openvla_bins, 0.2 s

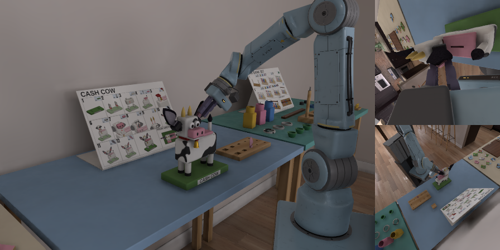R 49 -47 1036, -63 77 -5, 52 47 71, 13. Base. Camera 461, 2 -96 -27

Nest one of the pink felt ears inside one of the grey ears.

127 129 128 128 128 128 32 128 128 128
